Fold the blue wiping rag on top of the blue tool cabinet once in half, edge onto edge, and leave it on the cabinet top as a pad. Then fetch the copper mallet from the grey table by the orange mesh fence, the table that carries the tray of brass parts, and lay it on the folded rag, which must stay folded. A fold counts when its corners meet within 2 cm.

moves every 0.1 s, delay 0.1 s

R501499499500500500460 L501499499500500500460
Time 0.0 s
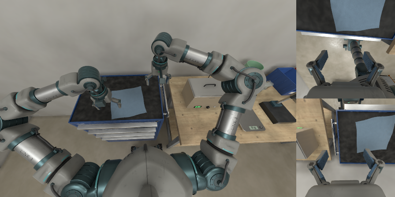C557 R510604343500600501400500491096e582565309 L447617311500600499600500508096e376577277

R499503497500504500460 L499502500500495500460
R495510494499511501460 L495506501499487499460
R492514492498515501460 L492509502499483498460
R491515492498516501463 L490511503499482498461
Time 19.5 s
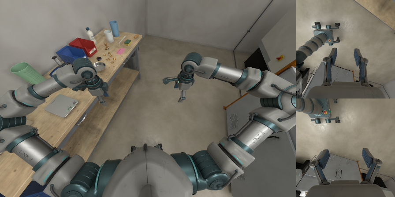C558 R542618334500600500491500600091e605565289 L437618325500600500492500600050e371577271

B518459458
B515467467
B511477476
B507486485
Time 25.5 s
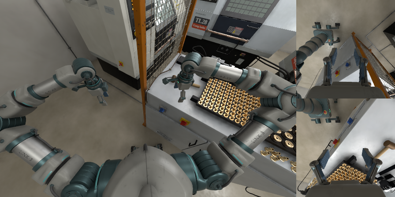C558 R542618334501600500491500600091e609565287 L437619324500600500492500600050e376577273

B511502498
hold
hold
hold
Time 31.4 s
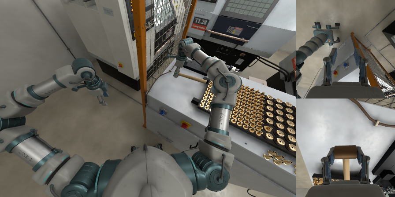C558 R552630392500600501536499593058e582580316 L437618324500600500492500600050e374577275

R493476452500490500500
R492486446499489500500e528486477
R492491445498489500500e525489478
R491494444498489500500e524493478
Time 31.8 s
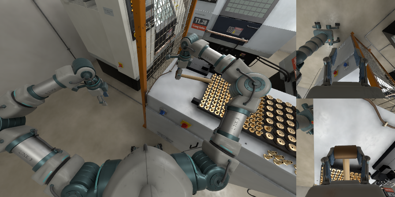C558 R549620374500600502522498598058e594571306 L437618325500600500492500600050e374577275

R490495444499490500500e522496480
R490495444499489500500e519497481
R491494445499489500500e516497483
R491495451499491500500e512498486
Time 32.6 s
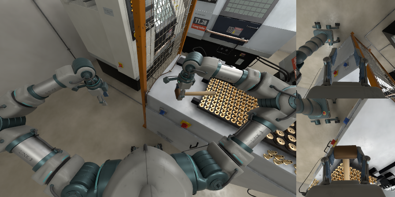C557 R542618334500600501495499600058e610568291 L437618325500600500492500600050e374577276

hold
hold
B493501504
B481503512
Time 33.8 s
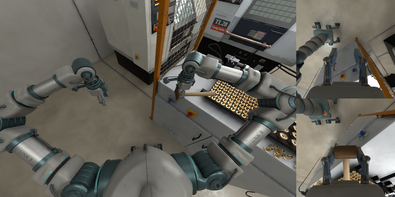C557 R542618334500600501495499600058e611568291 L437618325500600500492500600050e375577276

B456505528
B467504521
B480503513
R502498503499500500500 B492501506
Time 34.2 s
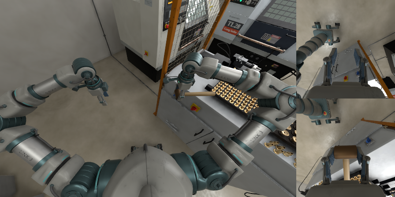C557 R543618334500600501495499600058e611569292 L437618326500600500492500600050e375577278

B493501506
B485501513
B474502523
B464502532
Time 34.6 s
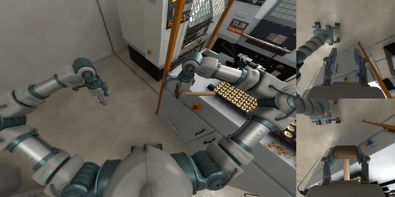C558 R542619333500600499495501600058e609568288 L437619324500600499492501600050e374577273

B455502539
B447502546
B441502551
B437502555
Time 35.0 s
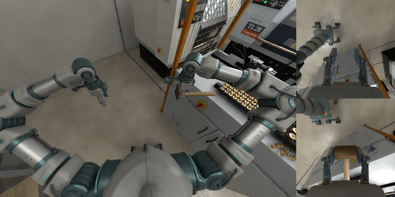C558 R542618333500600500495500600058e610568290 L437618324500600500492500600050e374577275

B435502557
B434502557
B435502556
B438502554
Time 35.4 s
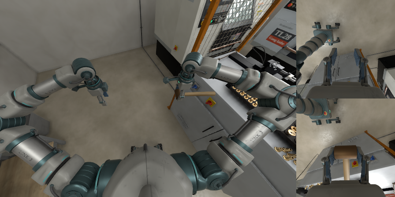C558 R542618334500600500495500600058e611568291 L437618325500600500492500600050e375577276

B443502550
B450502544
B458502537
B467501529
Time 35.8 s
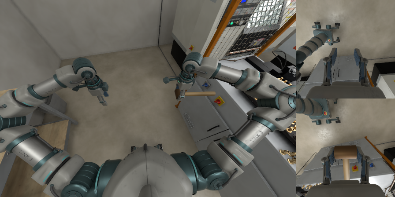C557 R543618334500600500495500600058e611569292 L438618325500600500492500600050e376577277

B477501520
B488501510
B495502505
B493505508
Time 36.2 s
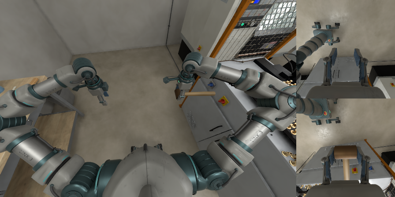C557 R542618335500600500495500600058e610569292 L437618326500600500492500600050e375577277

B484510516
B475515525
B467519534
B460523541
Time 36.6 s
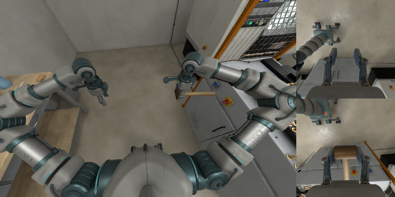C558 R541619333499600499495501600058e607568289 L436618324499600499492501600050e372577273

B453526548
B448528553
B444529557
B442530559
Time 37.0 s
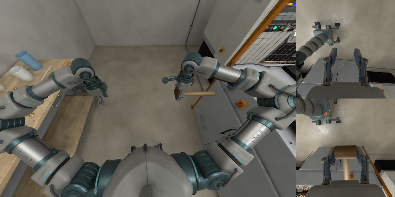C558 R541618333500600500495500600058e609568290 L436619324500600500492500600050e373577274

B440531560
B440531560
R501497498 B443530558
B446529555
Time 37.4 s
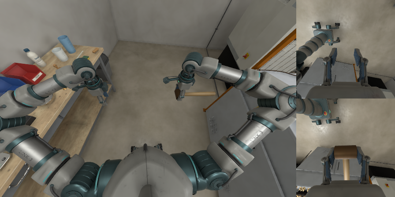C558 R542618334500600500495500600058e610568291 L437618325500600500492500600050e375577276

B450527551
B456524545
B463520538
B471516531
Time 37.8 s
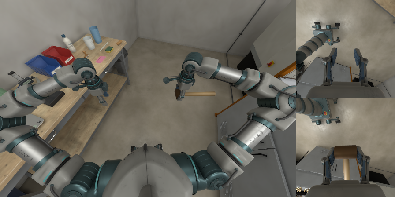C557 R543618334500600500495500600058e612569291 L438618325500600500492500600050e377577277

B479512522
B488507513
B495504506
B497506506
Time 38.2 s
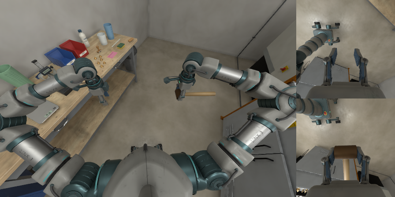C557 R544618334500600500495500600058e613569292 L439618326500600500492500600050e377577278

B494514513
B489524522
B484533530
B480540538
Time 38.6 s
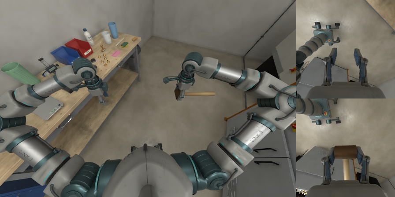C558 R541619333499600499495501600058e605568289 L436618324499600499492501600050e370577274

B477546545
B473550550
B470553554
B469556557
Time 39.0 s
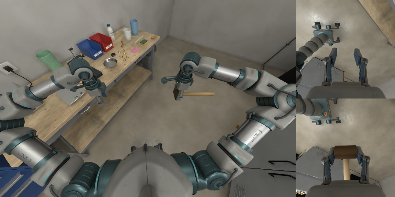C558 R540618333500600500495500600058e606567290 L435619324500600500492500600050e371578273

B468558559
B467558559
B469557558
B470555556
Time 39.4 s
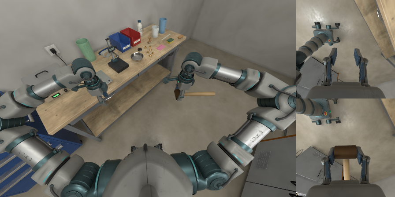C558 R542618333500600500495500600058e610568290 L437618325500600500492500600050e374577275

B472551551
B475546546
B479540540
B483533533
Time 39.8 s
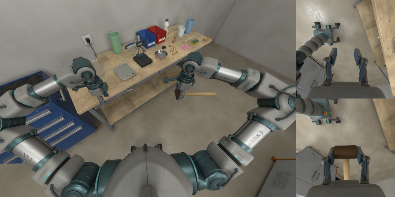C557 R543618334501600500495500600058e612568291 L438619325501600500492500600050e377577276

B488525525
B492516516
B496507507
B500505505
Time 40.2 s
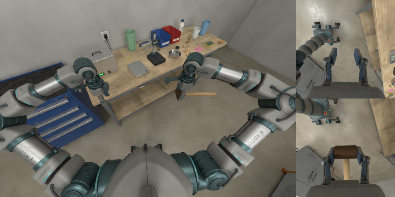C557 R544618334500600500495500600058e614569291 L439619325501600500492500600050e379576277

B502511509
B504522516
B505532523
B505541530
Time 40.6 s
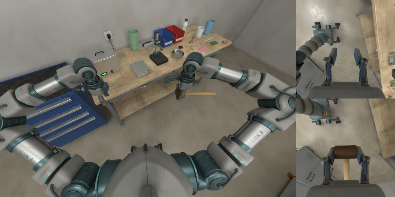C558 R541619334498600500495500600058e605569291 L436618325499600500492500600050e370577276

B506549537
B507554542
B507558546
B507562549
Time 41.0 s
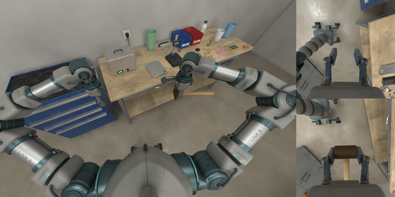C558 R539618333500600500495500600058e605567291 L434618325500600500492500600050e370578274

B507564551
B507566553
B507566553
B507565551
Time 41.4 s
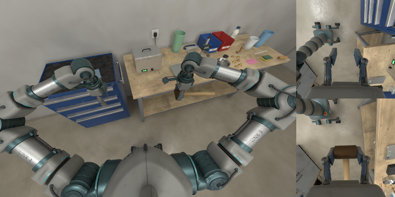C558 R541618333500600500495500600058e608568291 L436618325500600500492500600050e373577275

B507562549
B507558545
B506552540
B505544535
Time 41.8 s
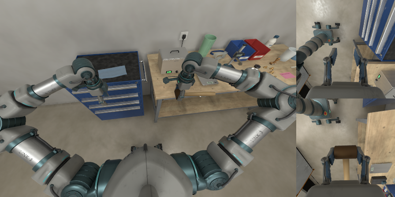C558 R542618333500600500495500600058e611568290 L437618325500600500492500600050e375577275

B505535529
B504526521
B502517514
B501508506
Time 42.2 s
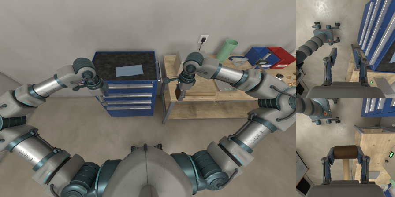C557 R544618334501600500495500600058e614569290 L439619325501600500492500600050e379576276

B504505502
B509509502
B516517503
B524525505
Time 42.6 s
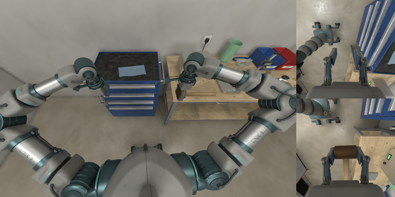C557 R543618334499600500495500600058e610569291 L438618325499600500492500600050e375576277

B531533506
B536538507
B541542509
B544544510
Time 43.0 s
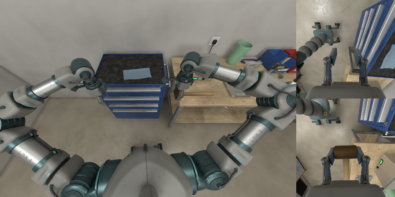C558 R540618334500600500495500600058e605568292 L434618325500600500492500600050e370578275

B546545510
B546545510
B545545510
B543544510
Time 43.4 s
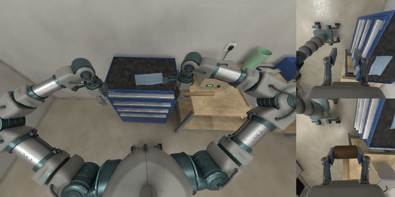C558 R542618334500600500495500600058e609568291 L437619325500600500492500600050e374577275

B540541509
B536537508
B531531507
B524525505
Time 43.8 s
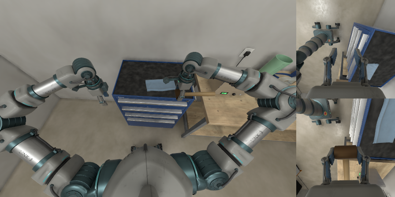C558 R542618333500600500495500600058e611568290 L437619325500600500492500600050e375577275

B517517504
B509509502
hold
hold
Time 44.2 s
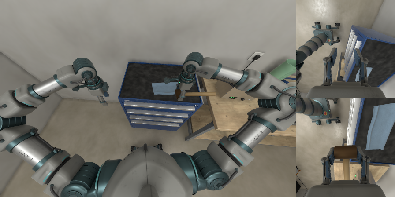C558 R544618333501600500495500600058e614569289 L439619324501600500492500600050e378577275

hold
hold
hold
hold
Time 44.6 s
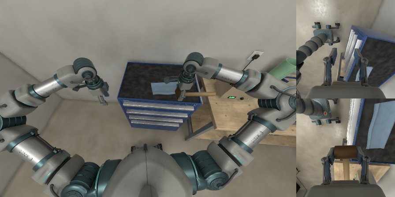C557 R542618334500600500495500600058e610569291 L437618325500600500492500600050e374577276

hold
hold
hold
hold
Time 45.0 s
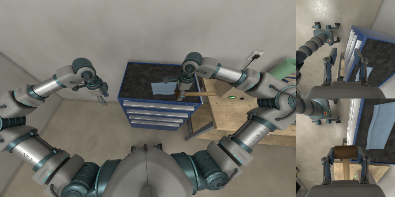C558 R542618334500600500495500600058e610568291 L437618325500600500492500600050e375577276

R494502511
R487507523
R482512532
R480514537
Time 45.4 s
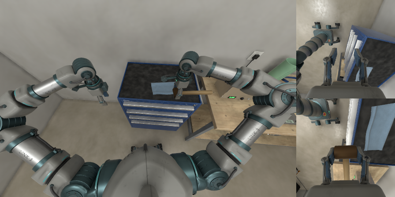C557 R539620339500600500495500600058e606569295 L437618325500600500492500600050e374577276

R479514538e469504527
R479514538e467505526
R479514538e466508525
R480516537e465512525
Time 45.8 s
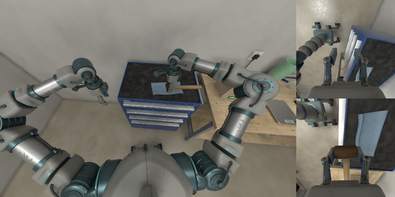C558 R531628356500600499495501600058e593571306 L437618325500600500492500600050e374577275

R480518536e466516524
R481521535e466520523
R483526531e467522521
R485531527e470524518
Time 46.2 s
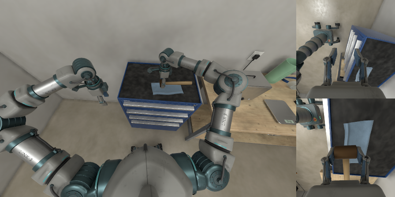C558 R522637373500600499495501600058e579577316 L437618325500600500492500600050e375577275

R489536521e475525516
R493539515e481526513
R495534510e485523510
R497526506501499500500e489519507
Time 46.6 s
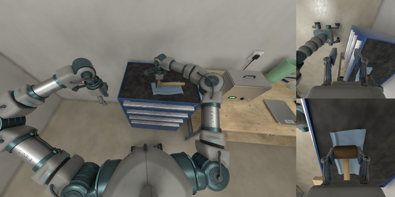C558 R517654383500600499495501600058e569588323 L437618324500600500492500600050e375577275

R499517502e493513504
R500511499e496509502
R501506498e497506501
R501503498
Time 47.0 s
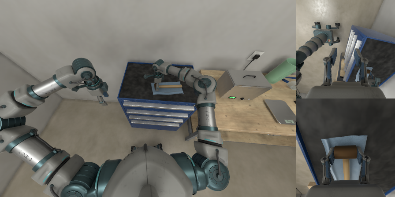C558 R516664385500600500494500600058e567593325 L437618324500600500492500600050e375577275

hold
hold
R501506498500500500516
hold
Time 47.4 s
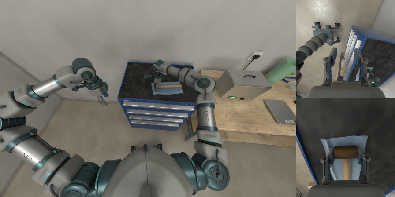C557 R516664386500600500494500600058e567593325 L437618325500600500492500600050e375577276

hold
hold
R501497498
R501494498
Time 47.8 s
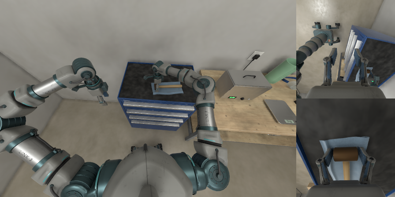C558 R515666385501600500494500600074e567594325 L437618325500600500492500600050e375577275

R502488498
R502480499
R501467499
R501458497
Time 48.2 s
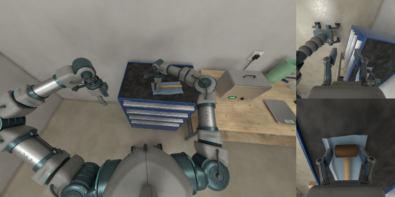C558 R516661385500600500494500600074e567592325 L437618325500600500492500600050e375577275

R502456490
R503459481
R504467470e516477488
R505475462e521478486
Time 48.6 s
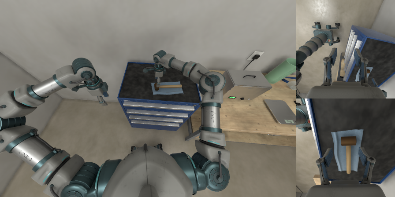C558 R516644381500600500494500600074e570583321 L437618325500600500492500600050e375577275

R505482457e523482485
R505487456e523486485
R504490461e518489487
R503491468e513492490
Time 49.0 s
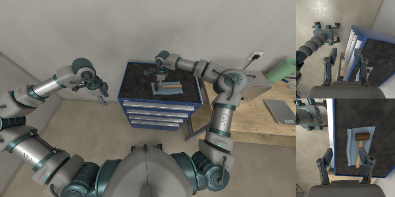C558 R518635364500600501494499600074e581573314 L437618325500600500492500600050e375577276

R502495481e507497495
R501498493
hold
hold
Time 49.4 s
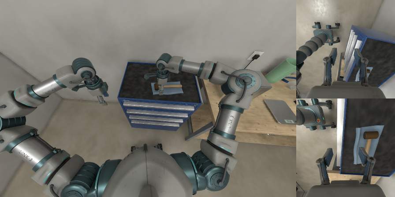C557 R518633356500600501494499600074e585571311 L437618325500600500492500600050e375577276

hold
hold
hold
hold
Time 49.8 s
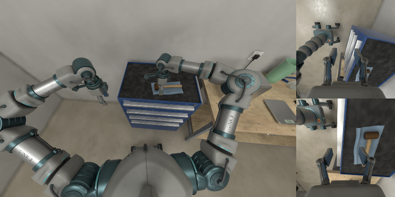C558 R518633356500600500494500600074e585571311 L437618325500600500492500600050e375577276

hold
hold
hold
hold
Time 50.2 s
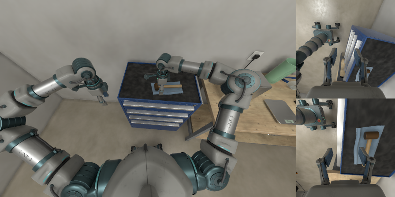C558 R518633356501600500494500600074e584571311 L437618325500600500492500600050e375577276

hold
hold
hold
hold
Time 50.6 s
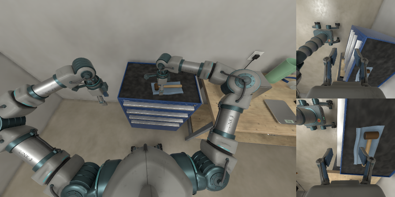C558 R518633356501600500494500600074e584571311 L437618325500600500492500600050e375577276

done
